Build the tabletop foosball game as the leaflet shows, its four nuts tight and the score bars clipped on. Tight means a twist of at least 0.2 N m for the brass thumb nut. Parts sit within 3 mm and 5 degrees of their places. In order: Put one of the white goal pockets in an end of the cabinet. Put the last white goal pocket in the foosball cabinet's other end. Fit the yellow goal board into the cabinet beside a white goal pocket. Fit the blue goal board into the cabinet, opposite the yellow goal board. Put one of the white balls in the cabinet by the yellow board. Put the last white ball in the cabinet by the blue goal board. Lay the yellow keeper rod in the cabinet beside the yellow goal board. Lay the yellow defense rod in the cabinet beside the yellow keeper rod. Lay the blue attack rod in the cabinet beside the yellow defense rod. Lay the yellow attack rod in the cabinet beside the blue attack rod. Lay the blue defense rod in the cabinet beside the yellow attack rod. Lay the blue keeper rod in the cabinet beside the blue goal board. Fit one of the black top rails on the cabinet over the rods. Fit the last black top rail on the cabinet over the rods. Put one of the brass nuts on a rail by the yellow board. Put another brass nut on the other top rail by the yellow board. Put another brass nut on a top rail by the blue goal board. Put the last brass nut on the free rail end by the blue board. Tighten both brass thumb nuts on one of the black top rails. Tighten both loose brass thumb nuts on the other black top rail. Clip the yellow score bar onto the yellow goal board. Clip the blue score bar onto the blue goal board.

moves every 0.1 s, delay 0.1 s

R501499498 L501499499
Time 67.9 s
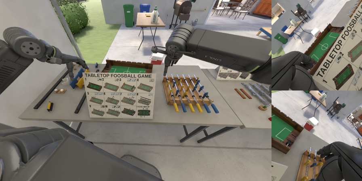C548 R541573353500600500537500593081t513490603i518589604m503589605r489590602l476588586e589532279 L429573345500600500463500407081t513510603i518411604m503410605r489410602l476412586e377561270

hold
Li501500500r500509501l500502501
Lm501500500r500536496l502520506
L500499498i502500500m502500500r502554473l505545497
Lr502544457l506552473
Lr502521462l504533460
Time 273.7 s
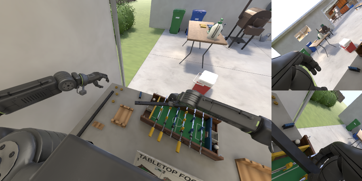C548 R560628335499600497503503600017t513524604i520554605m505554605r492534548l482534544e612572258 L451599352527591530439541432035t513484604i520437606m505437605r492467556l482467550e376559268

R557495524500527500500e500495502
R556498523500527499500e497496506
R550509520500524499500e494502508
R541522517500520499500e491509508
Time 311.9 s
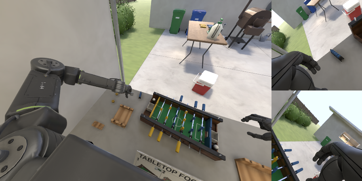C548 R618597285501591541502459591038t512514605i520564605m505565605r492534556l482533550e614544175 L483638365500600500471500404040t513487604i520435605m506434605r492466555l482467550e415556322

L430512556501494500500
L442525546501495500500
L455536534
L472539520501498500500
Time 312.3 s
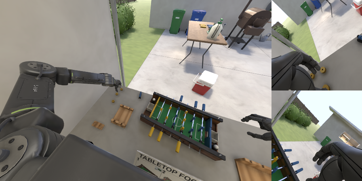C548 R618597285501591541502459591038t512514605i520564605m505565605r492534556l482533550e614544175 L461643383501600500476500403040t513487604i520434605m506434605r492466555l482467550e408557318

L485535510
L495523503
hold
hold
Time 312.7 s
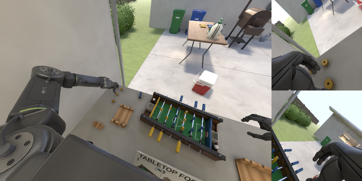C548 R618597285501591541502459591038t512514605i520564605m505565605r492534556l482533550e614544175 L456653386501600500477500403040t513487604i520434605m506434605r492466555l482467550e411563319

hold
L500500499
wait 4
L501499499
hold
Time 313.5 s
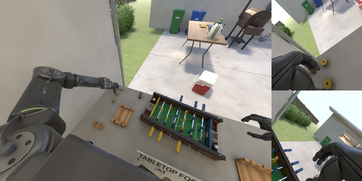C548 R618597285501591541502459591038t512514605i520564605m505565605r492534556l482533550e614544175 L456654387501600501478501403040t513487604i520434605m506434605r492466555l482467550e411563319

hold
hold
L498509503
L496519506
L495529507499500500500
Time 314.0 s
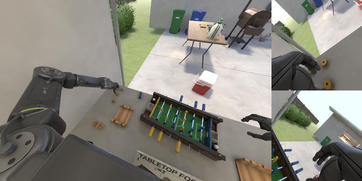C548 R618597285501591541502459591038t512514605i520564605m505565605r492534556l482533550e614544175 L456654387501600501478501403040t513487604i520434605m506434605r492466555l482467550e411564320

L496533505
L498531502
L498525499
L499516498
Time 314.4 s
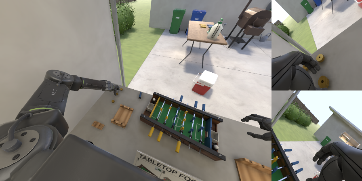C548 R618597285501591541502459591038t512514605i520564605m505565605r492534556l482533550e614544175 L455664389501600499477499403040t513487604i520434605m506434605r492466555l482467550e417570321

hold
hold
hold
hold
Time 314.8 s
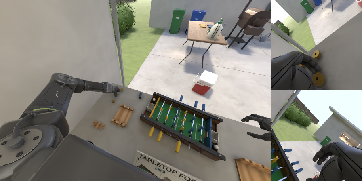C548 R618597285501591541502459591038t512514605i520564605m505565605r492534556l482533550e614544175 L455668389501600500477500403040t513487604i520434605m506434605r492466555l482467550e418573321

Lt500497500i500502500m500503500
Lt500492500i500508500m500508500
Lt500497500i500502500m500502500
Lt501486497i499507499m499506498r500500499l500500499
Lt500498500i500503500m500504500r500500501l500500501
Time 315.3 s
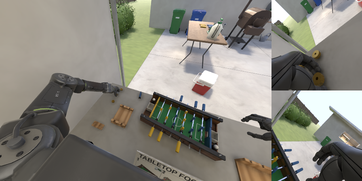C548 R618597285501591541502459591038t512514605i520564605m505565605r492534556l482533550e614544175 L455668389501600500478500403030t513482604i520439605m506440605r492466555l482467550e418573321

Lt500498501l500500501
Lt499500501i501502501m500498501
Lt500497500i500501500m500502500
Lt502481494i499509498m499510497r500500498l500500498
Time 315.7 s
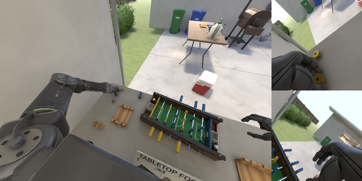C548 R618597285501591541502459591038t512514605i520564605m505565605r492534556l482533550e614544175 L455668389501600500478500403023t513478605i520443605m505442605r492466556l482467551e418573321

Lt503471487i498515495m499517493l501500498
Lr500500497l501500498
L499499500t502477490i499512496m500515494l501500498
Lt500485495i499508498m500511496r500500498
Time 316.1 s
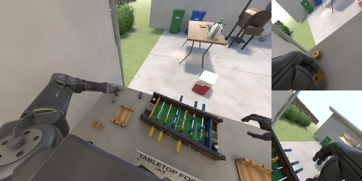C548 R618597285501591541502459591038t512514605i520564605m505565605r492534556l482533550e614544175 L455668389501600500478500403016t513473603i520446605m504443605r492466554l483467549e418573321

L499498500t500490497i499505499m500509497r500500498l500500498
L499498500t499492498i499503499m500507498r500500498l500500498
L499496499t499494498i499502499m501506498r500500498l500500498
L499492499t499496499i500501500m501505499r500500498l500500498
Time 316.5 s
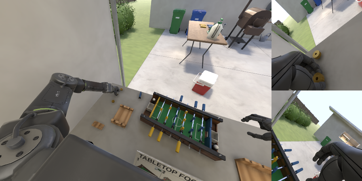C548 R618597285501591541502459591038t512514605i520564605m505565605r492534556l482533550e614544175 L455668389501600500478500403017t513475604i520446605m505444605r492466551l483467546e418573321

L500480499t499496499m500504499e495486502
L504468500t500494499m500505499r499499499l500499499e492477501
L521455499r499499499e495470503
L541449496500501500500t500492498i500502499m500506498e502470506
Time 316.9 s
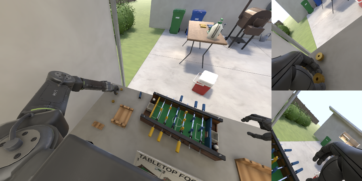C548 R618598285501591541502459591038t512514605i520564605m505565605r492534556l482533550e614544175 L455663389500600500478500403019t512476604i520446605m505444606r492466550l482467545e416569321

L561452492500503500500t500493498r500499499l500499499e512477510
L575460488e526483515
L582467485500504500500t500494499i499501500r500499499
L585470484500504500500t500493498
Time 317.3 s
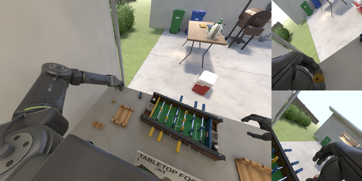C548 R618597285501591541502459591038t512514605i520564605m505565605r492534556l482533550e614544175 L471648387501600500476500403018t513476604i520446605m506444606r492465548l482466544e419561324

L586472484500504500500t500492498i499502500e549491517
L586472484500504500500e555491516
L588472483500504499500t500493499e561492514
L589473482500504499500t500494499e564495510
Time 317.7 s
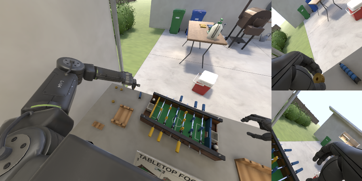C548 R618598285501591541502459591038t512514605i520564605m505565605r492534556l482533550e614544175 L499639382500600500472500404018t513476604i519446605m506444606r492465548l482465543e433559329

L589474482500503499500t500495499i500501500e567494505
L586477483500503500500t500496499m500504499r500500501l500500501
L575490486500503500500t500497499i500499500r500500502l500500502
L562506490500503500500t500498499l500501502
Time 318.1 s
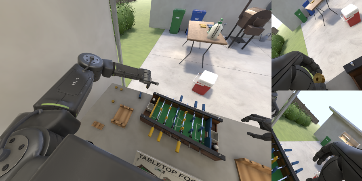C548 R617598285501591541502459591038t512514605i520564605m505565605r492534556l482533550e614544175 L528631377500600500468500405019t512476605i520446605m506444606r492465548l482465544e454556332

L540520494501502499500m499503499r500501503l500501502
L521526497l501501502
L506520499t500493499i500502500m500504499
Lt501490498i500504499m500505498r500500499l500500499
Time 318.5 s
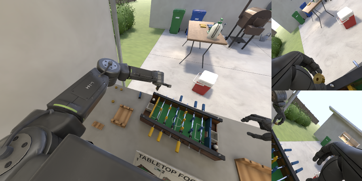C548 R617598285501591541502459591038t512514605i520564605m505565605r492534556l482533550e613544175 L544635374500600500466500406020t513477604i520445605m505444606r492466551l482467546e469562329

Lm500506498r500500498
Lt500493498i500502499l500500498
Lt500495499i500501500m500505498r500499498l500499499
L498500500t499497499i499500500m500504498r500499499
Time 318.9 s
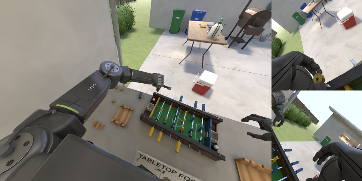C548 R617598285501591541502459591038t512514605i520564605m505565605r492534556l482533550e614544175 L545638374501600500466501406018t513476604i520446605m505444606r492466550l482467545e470564329

L498504499l500500501
L497510497m500503499r500500501
L497514496500500501500t500495499r500500502
L497515497t500494499i501501500
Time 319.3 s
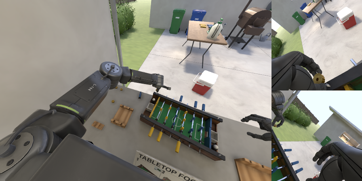C548 R617598285501591541502459591038t512514605i520564605m505565605r492534556l482533550e614544175 L545639374501600500466501406019t512477604i519446605m505444605r492465549l482466545e470565328

L498513498t500493499m500504499r499500500
L498510499r500500499
L499506499t500495499
L499504498t500496499
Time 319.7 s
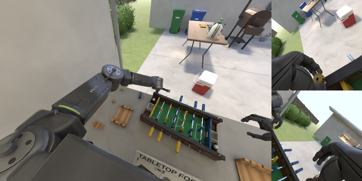C548 R617598285501591541502459591038t512514605i520564605m505565605r492534556l482533550e613544175 L544644374500600500466500406019t513476605i520446605m505444606r491465550l482466546e471568328

L500502498t500497499
L500501499i499500500m500504499r500500501
L499501500t500498500m500503499l501500501
L498501501i500499500r500501502
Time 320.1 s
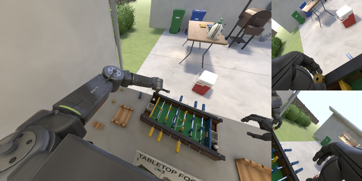C548 R617598285501591541502459591038t512514605i520564605m505565605r492534556l482533550e614544175 L545645374500600500466500406019t513476604i520446605m506444606r492465550l482466546e472569327

L497501501t500498500r500501502l500500502
L497501500t500498499m500502499
L497501499r500500502
L498501498t500498499
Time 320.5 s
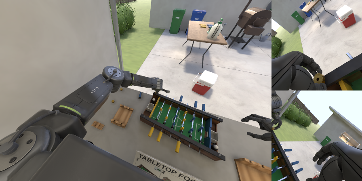C548 R617598285501591541502459591038t512514605i520564605m505565605r492534556l482533550e613544175 L544646374500600500466500406020t513477605i520445605m506444606r492466553l482467548e472569327

L498501498t500496499i500501500m500503499l501500501
L499501499t500492498i499503499m499505498r500500499l501500500
Lt500489498i499505499m499507498r500500498l500500498
Ll500500498
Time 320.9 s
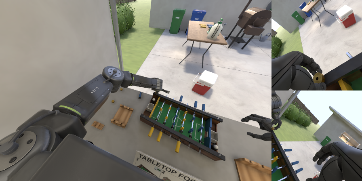C548 R617598285501591541502459591038t512514605i520564605m505565605r492534556l482533550e614544175 L544646374500600500466500406019t513476604i520446605m505444605r492466553l482467548e472569327

Lt500489497m500507498r500500498l500500498
Lt500491497i500503499r500500498l501499498
Lt500494498i500502499m500505498r500500498
Lt500496499i500501500m500504499r500500498l500500498
Lt500497499m500503499l500500499
Lt500499500i500501500m500501500r500500501l500500501
L498499499t500499500i500500499m500499500l500500501
Lt500501500i500499500m500499500
L498498499t500502500i500498500m500498500
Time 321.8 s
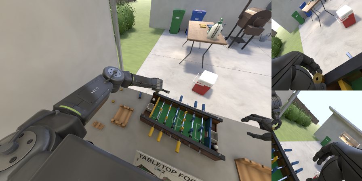C548 R617598285501591541502459591038t512514605i520564605m505565605r492534556l482533550e614544175 L544646374500600500466500406020t513477604i520446605m505443605r492466550l482466545e472569327

L498495500t500503500i500497500m500498500
L499490500t500506500i500494500m500495500r500500501l500500501
L498481500t500508500i500491500m500493500r500500502
L494473501499500499500t500507500r500500503l500500502
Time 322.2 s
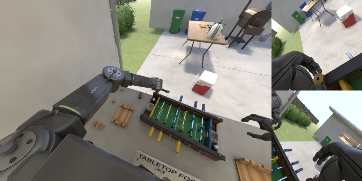C548 R617598285501591541502459591038t512514605i520564605m505565605r492534556l482533550e614544175 L544645374500600500466500406026t513480604i520442605m506440606r492466551l482466545e471569327

L474472508499499499500r500500503
L451476517499498500500e456481510
L429491524499497500500r500500502l500501503e445487509
L418504528500496500500e440493504
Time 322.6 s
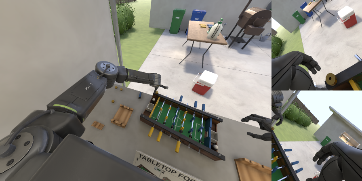C548 R617598285501591541502459591038t512514605i520564605m505565605r492534556l482533550e613544175 L538637376500600500467500406039t513486604i520435605m506435606r492466554l482466547e463564330

L415512528499496500500e442499500
L417513527500496500500e447502497
L423511524500497500500e453502495
L430510521500497500500e459502493
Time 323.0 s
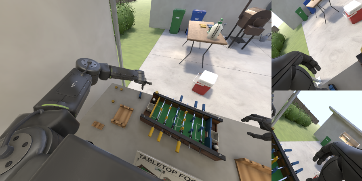C548 R617597285501591541502459591038t512514605i520564605m505565605r492534556l482533550e614544175 L513639385500600500471500404039t513487604i520435605m506435606r492466556l482467550e445561331

L442508518500497500500e470501494
L456506514
L473504509
hold
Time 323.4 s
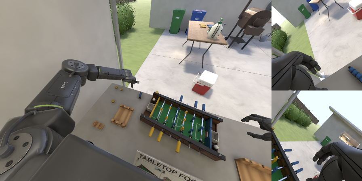C548 R617597285501591541502459591038t512514605i520564605m505565605r492534556l482533550e614544175 L493642392501600500474500404039t513487604i520435605m506435606r492466556l482467550e433562329

hold
hold
hold
R499501499 L499501499
R499508499e501509501 L499508499e502508500
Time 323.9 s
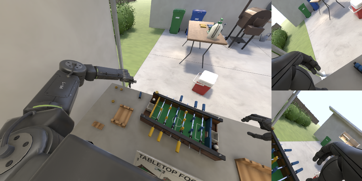C548 R617597285501591541502459591038t512514605i520564605m505565605r492534556l482533550e614544175 L489642393501600500474500403039t513487604i520435605m506435606r492466556l482467550e432562329

R499517499e501517502 L499517499e502517500
R499526499e502525502 L500526499e503525501
R499528500e501528502 L500528499e502528500
R499529500e501529502 L500529499e502529500
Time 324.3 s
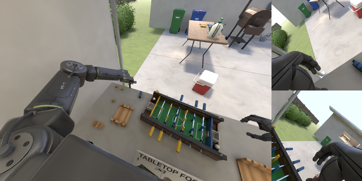C548 R618599285501591541502459591038t512514605i520564605m505565605r492534556l482533550e614545175 L489644393500600500474500403039t513487604i520435605m506435606r492466556l482467550e432563329

R499528499e501529501 L499528499e501529500
R499525499e501527501 L499525499e501527500
R499522499e500524501 L499522499e501524500
R499515499e500520500 L499515499e499519500
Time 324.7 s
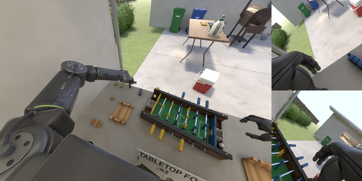C548 R617599285501591541502459591038t512514605i520564605m505565605r492534556l482533550e614545175 L489644393500600500474500403039t513487604i520435605m506435606r492466556l482467550e432563329

hold
hold
hold
hold
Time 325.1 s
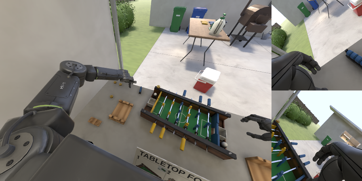C548 R617598285501591541502459591038t512514605i520564605m505565605r492534556l482533550e614545175 L489643393500600500474500403039t513487604i520435605m506435606r492466556l482467550e432563328

hold
L489496503500499500500
L477493507
L463489512500498500500
L455487515500498500500
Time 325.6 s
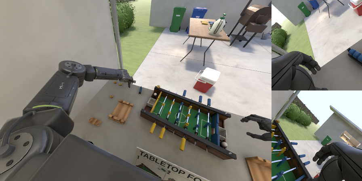C548 R617598285501591541502459591038t512514605i520564605m505565605r492534556l482533550e614545175 L487642394500600500475500403039t513487604i520435605m506435606r492466556l482467550e430562328

L453486515500498500500
L456487514500498500500
L464489512e486494495
L472491509e491494497
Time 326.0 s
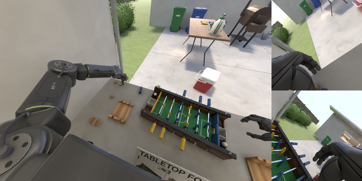C548 R617598285501591541502459591038t512514605i520564605m505565605r492534556l482533550e614545175 L473638399500600499477500403039t513487604i520435605m506435606r492466556l482467550e423560326

L482494505
L490496502501499500500
hold
hold
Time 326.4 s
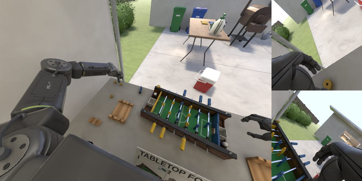C548 R617598285501591541502459591038t512514605i520564605m505565605r492534556l482533550e614545175 L466635402501600500477500403039t513487604i520435605m506435606r492466556l482467550e420558325

L500500499
L500500499
L499506501
L496516504
